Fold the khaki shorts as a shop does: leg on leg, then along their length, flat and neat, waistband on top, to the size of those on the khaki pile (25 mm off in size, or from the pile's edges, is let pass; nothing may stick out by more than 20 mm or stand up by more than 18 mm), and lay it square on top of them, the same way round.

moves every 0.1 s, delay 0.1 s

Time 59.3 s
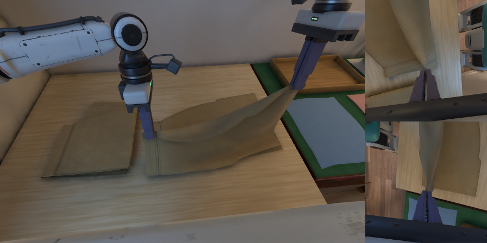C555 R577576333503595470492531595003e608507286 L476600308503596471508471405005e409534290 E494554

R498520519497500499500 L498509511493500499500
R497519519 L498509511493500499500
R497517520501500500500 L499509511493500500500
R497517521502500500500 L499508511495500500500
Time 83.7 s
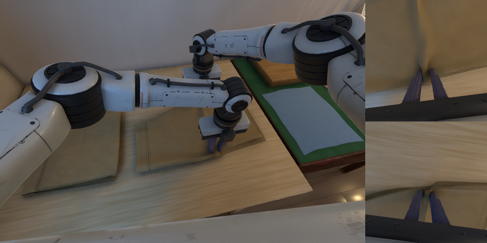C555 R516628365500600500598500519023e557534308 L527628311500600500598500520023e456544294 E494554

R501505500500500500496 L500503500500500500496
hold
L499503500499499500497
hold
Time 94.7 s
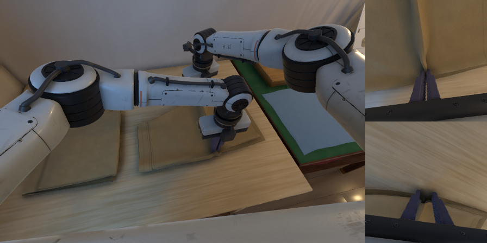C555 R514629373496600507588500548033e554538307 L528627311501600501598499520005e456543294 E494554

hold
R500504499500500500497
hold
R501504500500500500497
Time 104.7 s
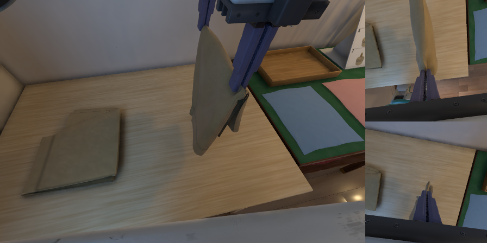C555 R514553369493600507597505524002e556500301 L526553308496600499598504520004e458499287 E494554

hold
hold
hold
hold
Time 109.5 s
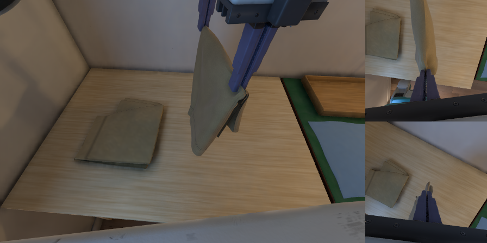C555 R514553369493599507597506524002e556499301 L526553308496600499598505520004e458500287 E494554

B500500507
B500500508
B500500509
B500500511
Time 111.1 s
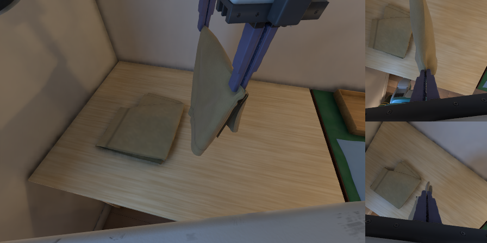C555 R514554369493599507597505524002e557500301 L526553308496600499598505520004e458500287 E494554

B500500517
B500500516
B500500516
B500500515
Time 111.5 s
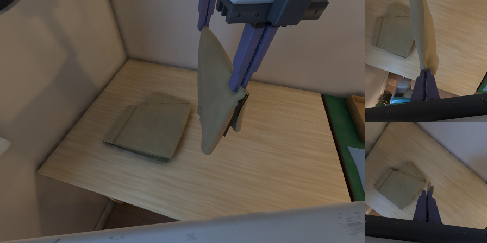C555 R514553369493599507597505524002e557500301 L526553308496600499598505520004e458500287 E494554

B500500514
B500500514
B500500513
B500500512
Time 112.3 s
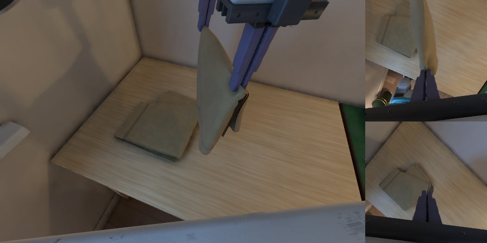C555 R514553369493599507597505524002e557500301 L526553308496600499598505520004e458500287 E494554

B500500505
B500500503
hold
hold
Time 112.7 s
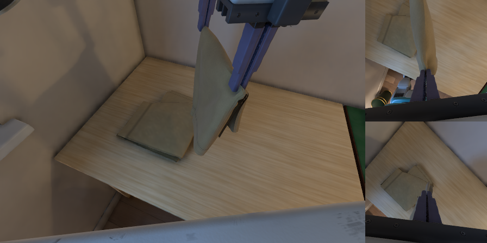C555 R514553369493599507597505524002e557500301 L526553308496600499598505520004e458500287 E494554

hold
hold
hold
hold
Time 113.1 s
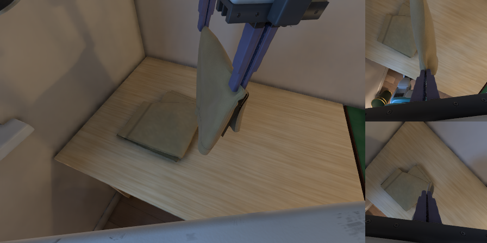C555 R514553369493599507597505524002e557500301 L526553308496600499598505520004e458500287 E494554

hold
hold
hold
hold
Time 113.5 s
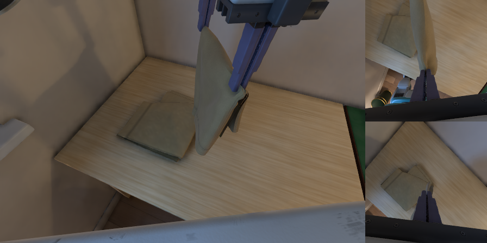C555 R514553369493599507597505524002e557500301 L526553308496600499598505520004e458500287 E494554

hold
hold
hold
hold
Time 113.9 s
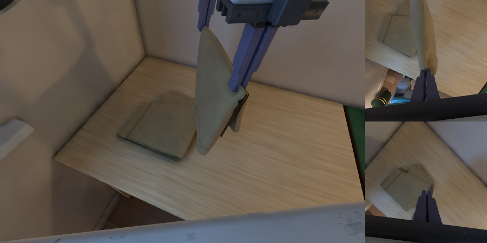C555 R514553369493599507597505524002e557500301 L526553308496600499598505520004e458500287 E494554

hold
hold
hold
hold
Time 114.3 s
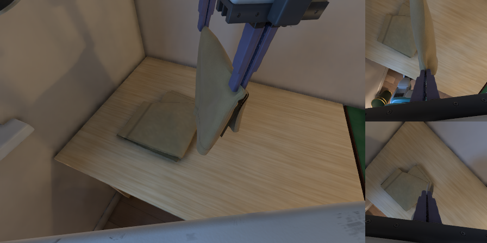C555 R514553369493599507597505524002e557500301 L526553308496600499598505520004e458500287 E494554

hold
hold
hold
hold
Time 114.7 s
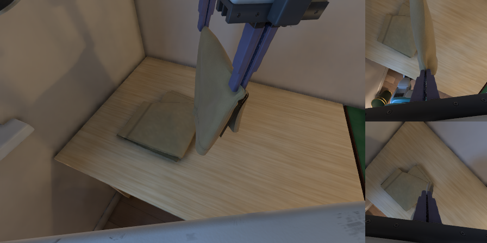C555 R514553369493599507597505524002e557500301 L526553308496600499598505520004e458500287 E494554

hold
hold
R500500501500501501500 L497500500500501501500
R499499501500502501500 L493500500
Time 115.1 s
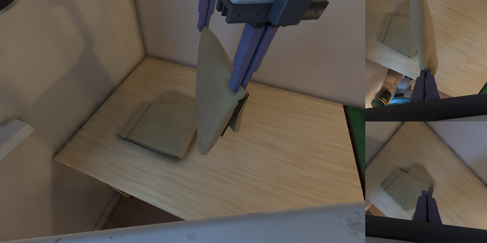C555 R514553369493599507597506524002e557500301 L526553308495600499598505520004e458500287 E494554

R498499502500503502500 L488499500500502502500
R497500503501504503500 L483499501500504503500
R497500504501505504500 L479500502500506504500e488493499
R496499504500506505500 L475500502500506505500e486488497
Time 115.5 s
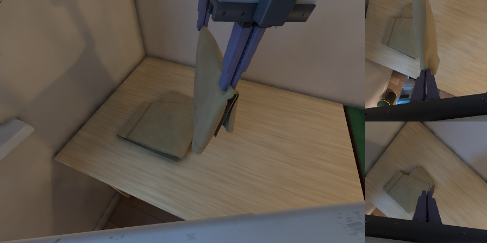C555 R513554370489599508598509519002e557500301 L520553309492600500599508515004e455499288 E494554

R494499504500506506500 L472499503500506506500e485490498
R493499505501507506500 L470499504500507506500e484494499
R492500505501508506500 L469500505500508507500e484490496
R491500505500508506500 L468500506500508507500e484488495
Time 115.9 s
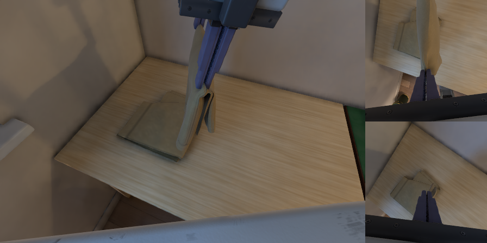C555 R510553373482598510598517509002e559500301 L507553310484599502599516504004e448495287 E494554

R490499504501507506500 L468499506501507507500
R489500504501507506500 L469500507501507507500e484492495
R488499505501508506500 L469500508500508507500e486489493
R487499505500508507500 L470500508500508506500e486492495
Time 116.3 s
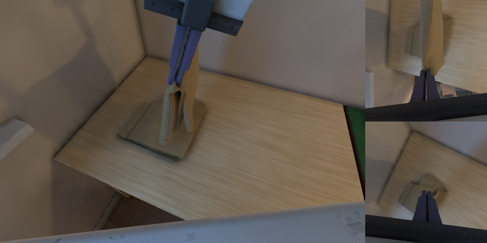C555 R506554375475596514597526498002e561501302 L493554314474597506596526493004e440491285 E494554

R486500505500508507500 L470500508500507506500e485496497
R485501505501508506500 L471500509500508507500e487494495
R484500506501508506500 L471500509501508507500e489490492
R483500506501508506500 L472499509501507507500e489492493
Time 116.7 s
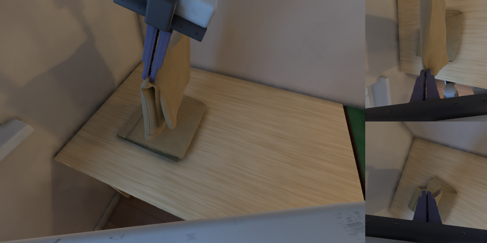C555 R499554377468593518593535486002e561502302 L480554318467594509592535482004e434488283 E494554

R481500507501508506500 L473500509500508507500e488497496
R480500508501508506500 L474500510500508506500e487499497
R479500508500508507500 L474500510501507506500
R479500508501507507500 L475500509501507507500
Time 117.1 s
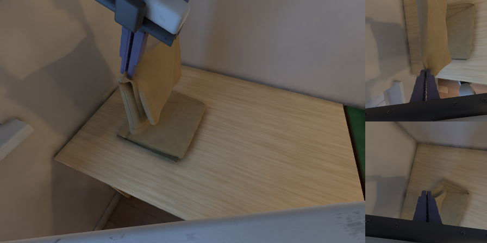C555 R491554380462589523587543475002e559503302 L468554322460590515586543472004e428486281 E494554

R477501509502505507500 L475501509501505508500
R476503510503502508500 L476503509502503508500
R475505511503501508500 L475505510503501508500
R475507511503501508500 L474507510503500509500
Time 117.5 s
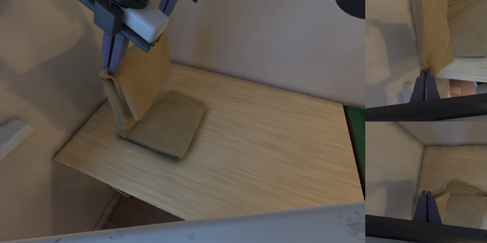C555 R481555384453584527580553472002e554506303 L457555326451585520579553468004e424486280 E494554

R474508511504500509500 L474509510503500509500
R474510511504500509500 L475510510503500508500e497501500
R476510511504500508500 L476510510503500508500
R478509509503500507500 L478509509503500507500
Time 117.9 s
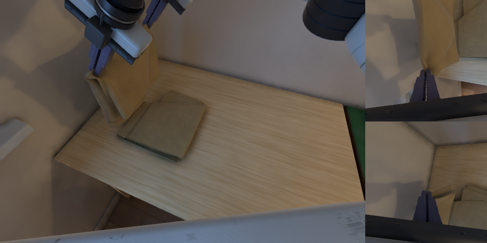C555 R469560389443576531572564475002e549513305 L446559331441577524571564471004e422488281 E494554

R481508508503501506500 L481509507503500506500
R483507507503501505500 L483507506502500505500
R488505505502500504500 L488504504502500504500
R492503504 L492503503501500503500
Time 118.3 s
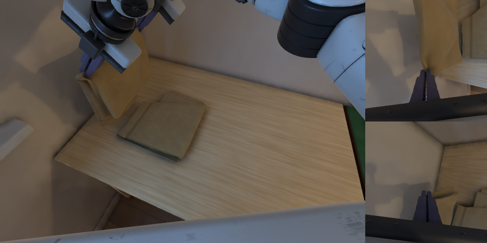C555 R461563392438570534567571477002e544519305 L437563334435571526566570473004e420490282 E494554

hold
R499500501 L499500500
hold
hold
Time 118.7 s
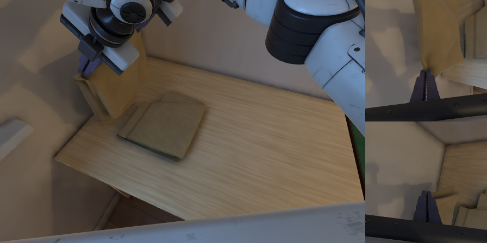C555 R460564393437570534566571477002e540521304 L436564335434570527565572473004e420490282 E494554

hold
hold
hold
hold
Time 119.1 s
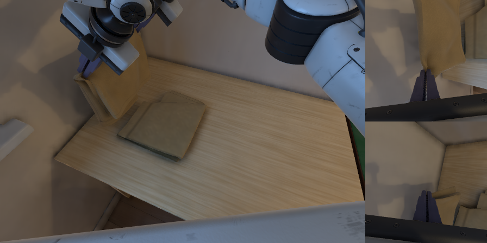C555 R460564393437570534566571477002e540521304 L436564335434570527565572473004e420490282 E494554

hold
hold
hold
hold
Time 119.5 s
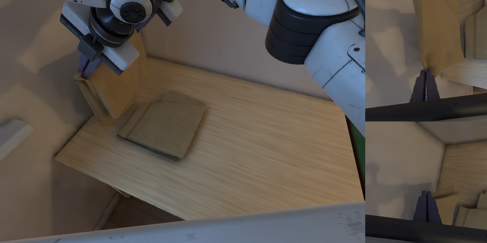C555 R460564393437570534566571477002e540521304 L436564335434570527565572473004e420490282 E494554

hold
hold
hold
hold
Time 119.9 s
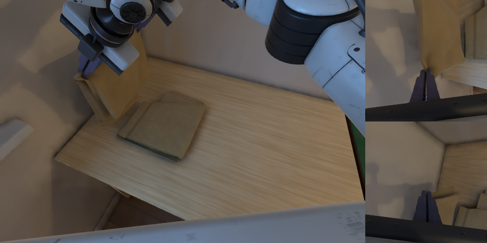C555 R460564393437570534566571477002e540521304 L436564335434570527565572473004e420490282 E494554

hold
hold
hold
hold
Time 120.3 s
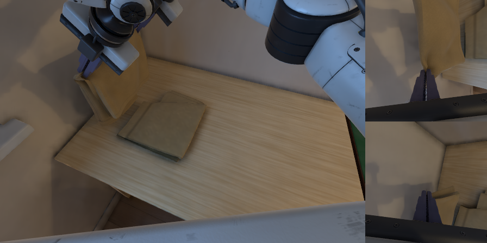C555 R460564393437570534566571477002e540521304 L436564335434570527565572473004e420490282 E494554

hold
hold
hold
hold
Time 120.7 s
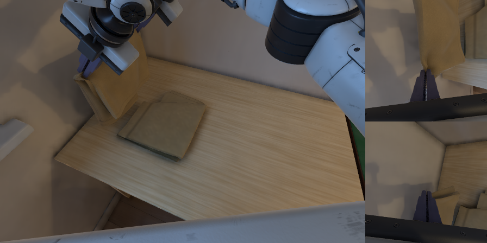C555 R460564393437570534566571477002e540521304 L436564335434570527565572473004e420490282 E494554

hold
hold
hold
hold
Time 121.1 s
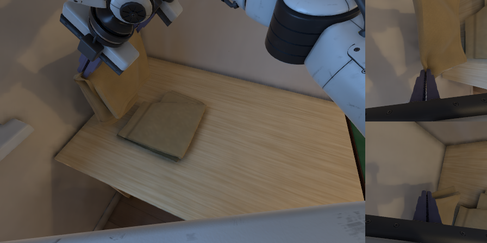C555 R460564393437570534566571477002e540521304 L436564335434570527565572473004e420490282 E494554

hold
hold
hold
hold
R500501500 L500501500
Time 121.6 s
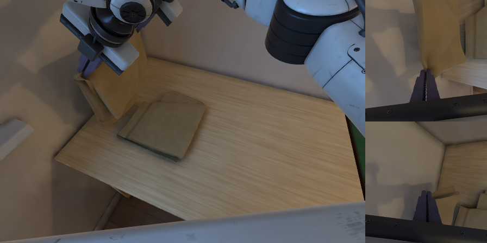C555 R460564393437570534566571477002e540521304 L436564335434570527565572473004e420490282 E494554

R500503500 L500503500
R500505500 L500505500
R500507500500500501500 L500507499
R500510500 L500509499
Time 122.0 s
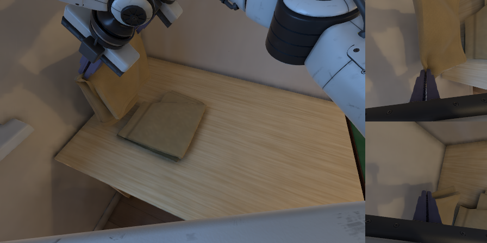C555 R460565393437570535566571477002e540522305 L436565335434570527565572473004e420491282 E494554

R500511500 L500511500
R500512501 L500512500
R501513501 L500513500501501500500
R500514500 L500514500e503504503
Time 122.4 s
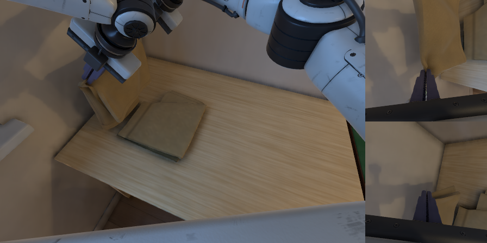C555 R460570393436569534566572477002e541524305 L436570335434570527565572473004e420493284 E494554

R500514500 L500514499500500501500
R502514499 L502514498
R504515499 L504514498
R506515498 L505515498
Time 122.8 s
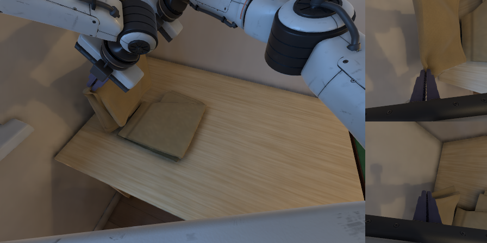C555 R460576393436569534566572477002e543527306 L436576335433569528564572474004e422496286 E494554

R507514497 L507515497
R508513497 L508514497
R508513497 L508513496
R508513496 L508513496
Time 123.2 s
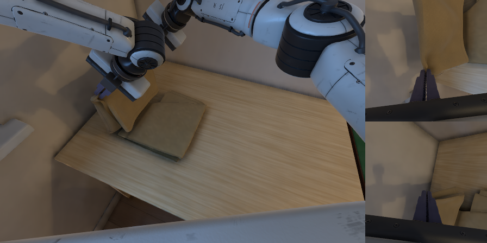C555 R463583392436569535566572477002e548529307 L439583334433569528564572474004e424500288 E494554

R509513496 L509513496
R511509496 L510509496
R512505495 L512505495
R513502495 L513503494e512501502
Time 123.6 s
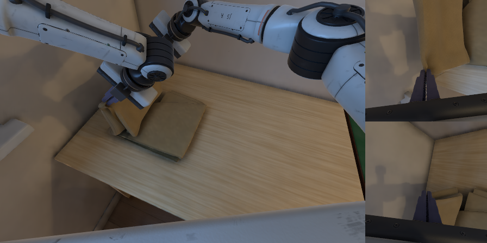C555 R467588390436569535566572477002e555531307 L443588332433569528564572473004e428503290 E494554

R514503494 L514502494e513501502
R515503494 L515502494e512501502
R516502494 L516502494e512502502
R516501494 L515502493e512501501
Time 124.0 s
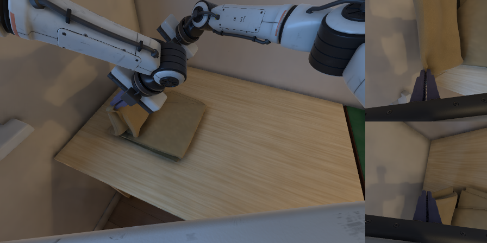C555 R473590387436569535566572477002e563529307 L449590330433569528564572474004e433504291 E494554

R515501494 L515502493
R514502494500500501500 L515502494
R514503494 L515503494
R515503494501500501500 L514503494501500501500
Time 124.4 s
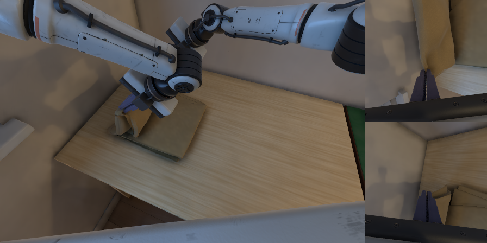C555 R480590385436569535565572477002e572528307 L456590327433569528564572474004e439505292 E494554

R515503494 L514503494
R514503494500500501500 L514503494500500501500
R513503495500500501500 L514503494500500501500
R513504495 L513504495500500502500
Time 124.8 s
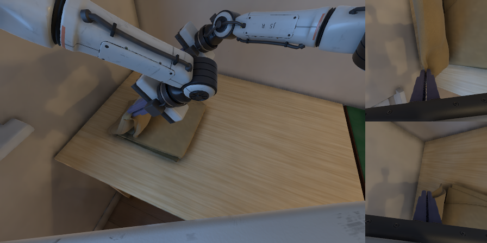C555 R486592382435568535564573478002e579527305 L462592324433568528563573474004e445507293 E494554

R513505495500500501500 L512504495
R512505495501500502500 L511505495501500501500
R510504496 L510505495501500501500
R508504497500500501500 L508504496
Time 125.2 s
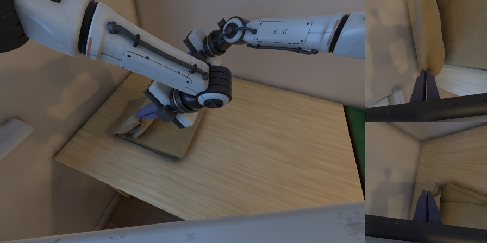C555 R491594380434566536563574479002e586529303 L468594322431567529562574475004e451510293 E494554

R506503497500500501500 L507503497500500501500
R505502498 L505502498
R504502499 L503502499
L501501499
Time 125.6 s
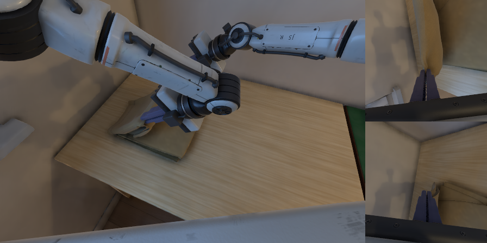C555 R494595378433565536562575479002e589530302 L471595321431566529561575475004e454512293 E494554

hold
hold
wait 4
R499499500
R498499500 L499500500 B500500498
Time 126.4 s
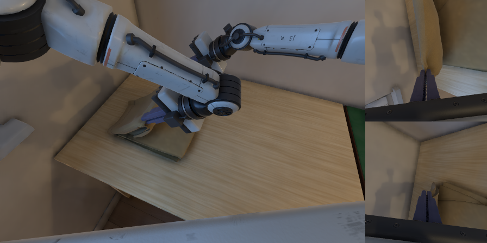C555 R495596378433565536562575479002e589530302 L471596320431566529561575475004e455512293 E494554

R497500500 L498500499 B500500495
R497500500500499500500 L498500499500499501500 B500500493
R496500499 L497499499 B500500491
R493500499500499501500 L495499498500498500500 B500500489
